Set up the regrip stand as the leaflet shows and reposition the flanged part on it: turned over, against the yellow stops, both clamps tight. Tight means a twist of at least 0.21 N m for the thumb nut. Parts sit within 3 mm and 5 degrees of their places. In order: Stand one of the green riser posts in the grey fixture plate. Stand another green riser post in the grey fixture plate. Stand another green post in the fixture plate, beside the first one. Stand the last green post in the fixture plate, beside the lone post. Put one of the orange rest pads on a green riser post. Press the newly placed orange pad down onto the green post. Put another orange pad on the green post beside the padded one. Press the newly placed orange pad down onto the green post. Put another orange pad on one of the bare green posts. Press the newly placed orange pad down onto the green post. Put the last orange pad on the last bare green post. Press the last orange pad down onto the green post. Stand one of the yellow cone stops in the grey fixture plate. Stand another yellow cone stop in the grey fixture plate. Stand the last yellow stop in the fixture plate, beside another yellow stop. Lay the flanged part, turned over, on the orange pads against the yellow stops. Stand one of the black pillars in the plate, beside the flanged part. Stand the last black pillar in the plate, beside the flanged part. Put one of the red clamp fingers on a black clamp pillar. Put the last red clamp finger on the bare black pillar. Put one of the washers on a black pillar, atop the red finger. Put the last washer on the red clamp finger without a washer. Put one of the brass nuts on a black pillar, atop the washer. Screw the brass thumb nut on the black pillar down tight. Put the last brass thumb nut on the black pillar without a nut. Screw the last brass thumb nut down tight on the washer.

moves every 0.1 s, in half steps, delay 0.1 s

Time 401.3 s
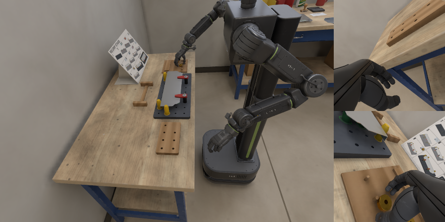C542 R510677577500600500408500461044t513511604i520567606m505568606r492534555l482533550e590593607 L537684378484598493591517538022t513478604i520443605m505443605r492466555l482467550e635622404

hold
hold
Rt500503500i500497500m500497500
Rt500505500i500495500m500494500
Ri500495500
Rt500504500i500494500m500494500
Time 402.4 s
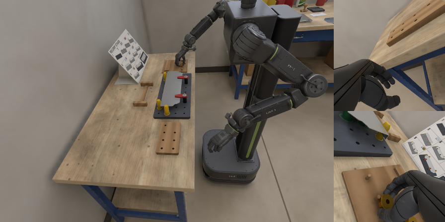C542 R510678577500600500408500461025t513518605i520556606m505557606r492534555l482533550e590593607 L537684378484598493591517538022t513478604i520443605m505443605r492466555l482467550e635622404

Rt500506499i499497499m500497498
Rt501512497i499495498m500496497r500500498l500500498
Rt501515496i499494498m500494497l501500498
R500494500i499494498r500500497
R500470498t501514497i499492498m500493498l501501498
R501444496r500500498
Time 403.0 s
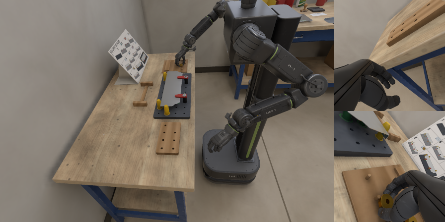C542 R511678577500600500408500461022t513520604i520555606m505555605r492534553l482533548e590593607 L537684378484598493591517538022t513478604i520443605m505443605r492466555l482467550e635622404

R500426484r500500498l500500498
R500420468500498500500
R500428437500488500500r500500498l500500498
R498438407500476500500
R498456379500468500500r500500498l500500498
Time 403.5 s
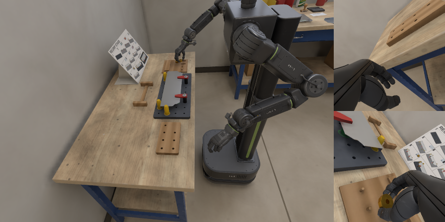C542 R510665573500600500408500460022t513520604i520555606m506555605r492534550l482534545e591585608 L537684378484598493591517538022t513478604i520443605m505443605r492466555l482467550e635622404

R498470363500464500500e465562491
R499480355500464500500e451578486
R499482353498464500500r500501499l500501499
R499484353498464500500
R497482352498464500500
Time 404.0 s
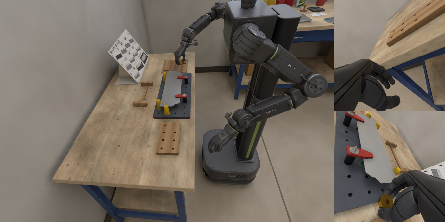C542 R510659549500600501419500442022t513520604i520555606m506555605r492534548l482534543e584597606 L537684378484598493591517538022t513478604i520443605m505443605r492466555l482467550e635622404

R499484351500464500500
R499482351500464502500r499501499l500501500
R499484351500464500500
R499482353500464500500
R499484353500464500500
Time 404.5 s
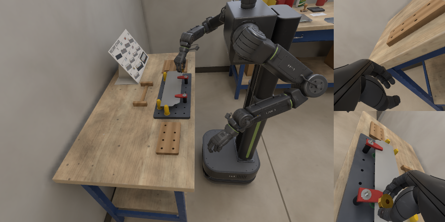C542 R510656519500600500436500423022t513520604i520555606m506555605r492535547l482535543e567617594 L537684378484599493591517538022t513478604i520443605m505443605r492466555l482467550e635622404

R499482351498464500500e394546399
R499484351498464500500e390520401
R501482351498464502500e386494400
R501484353500464502500e388480397
R502488359500466502500e405482393
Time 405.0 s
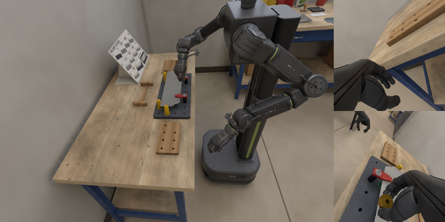C542 R509653485500600500460500408022t513520604i520555606m506555605r491535547l481536543e544625574 L537684378484599493591517538022t513478604i520443605m505443605r492466555l482467550e635622404

R501512385500472500500
R501534417498480500500
R502536456
R502524482
hold
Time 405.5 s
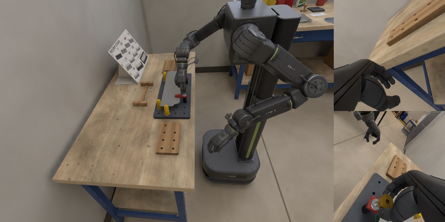C542 R509655464500600501478501403022t513520604i520555606m506555605r491535547l481536543e531625556 L537684377484599493591517538022t513478604i520443605m505443605r492466555l482467550e635622404

Rt502514497r500501500
hold
hold
hold
R502498502
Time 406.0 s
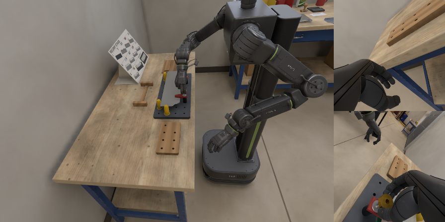C542 R509657462500600500479500402022t513520605i520555606m506555605r491536547l481536543e532625556 L537684378484599493591517538022t513478604i520443605m505443605r492466555l482467550e635622404

R503498504
hold
hold
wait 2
R502504500
R502510500502500498500
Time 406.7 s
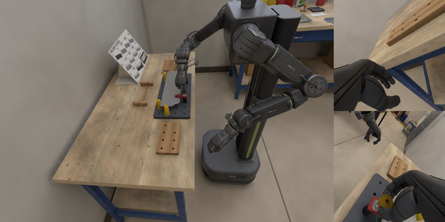C542 R509657463500600500478500402022t513520605i520555606m506555605r491536547l481536543e532625556 L537684378484599493591517538022t513478604i520443605m505443605r492466555l482467550e635622404

hold
R502506500
hold
hold
hold
hold
